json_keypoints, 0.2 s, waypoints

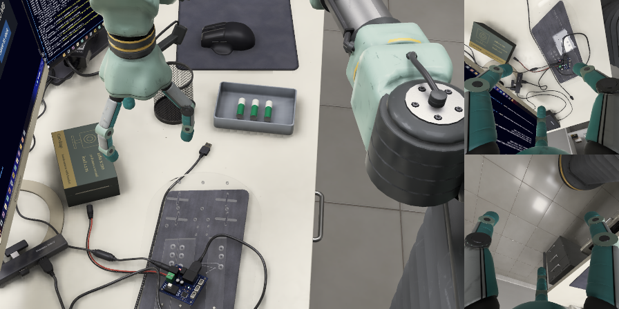R 519 -216 1037, 0 0 -100, 0 100 0, 142, tips 0 -82 147, 71 41 147, -71 41 147. L 232 554 1012, -1 0 -100, 0 -100 0, 107, tips 0 64 147, 52 -30 147, -52 -30 147. Camera -431 359 1708, 67 6 -74, 12 -99 2
{"right": {"points": [519.2, -216.0, 1157.5, 519.0, -297.3, 1037.6, 519.0, -135.2, 1037.3], "thumb": [0.0, -81.8, 146.7], "index": [70.7, 40.7, 146.7], "middle": [-70.7, 40.7, 146.7]}, "left": {"points": [232.6, 554.4, 1131.7, 231.8, 491.0, 1011.7, 231.9, 617.8, 1011.7], "thumb": [0.0, 64.1, 147.0], "index": [51.9, -30.3, 146.9], "middle": [-51.9, -30.3, 146.9]}}

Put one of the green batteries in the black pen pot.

{"right": {"points": [518.9, -216.5, 1157.5, 518.8, -297.6, 1037.6, 518.8, -135.5, 1037.5]}, "left": {"points": [291.2, 524.5, 1107.4, 290.8, 469.8, 987.5, 291.0, 579.0, 987.4], "thumb": [0.0, 57.1, 147.0], "index": [41.9, -24.3, 146.9], "middle": [-41.9, -24.3, 146.9]}}
